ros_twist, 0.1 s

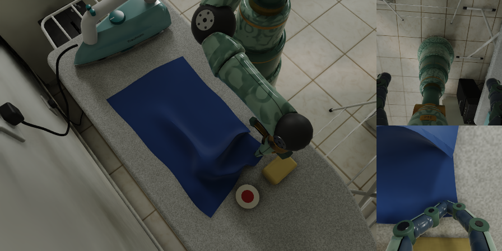R 351 -402 891, -13 0 -99, -9 100 1, 0, tips 0 3 94, 0 6 98. L 357 -25 1234, 0 0 -100, 0 -100 0, 83, tips 0 50 96, 0 -49 97. Camera 383 -651 1533, -27 23 -94, 63 77 1

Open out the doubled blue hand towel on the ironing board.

right_twist: {linear: {x: 0.039, y: 0.044, z: 0.001}, angular: {x: -0.05, y: 0.00, z: -0.26}}
right_gripper: {position: 0.000}
right_thumb: {thumb_x: 0.000, thumb_y: 0.000, thumb_z: 0.000}
right_index: {index_x: 0.000, index_y: 0.000, index_z: 0.000}
left_twist: {linear: {x: 0.000, y: 0.000, z: 0.000}, angular: {x: 0.00, y: 0.00, z: 0.00}}
left_gripper: {position: 0.083}
left_thumb: {thumb_x: 0.000, thumb_y: 0.000, thumb_z: 0.000}
left_index: {index_x: 0.000, index_y: 0.000, index_z: 0.000}
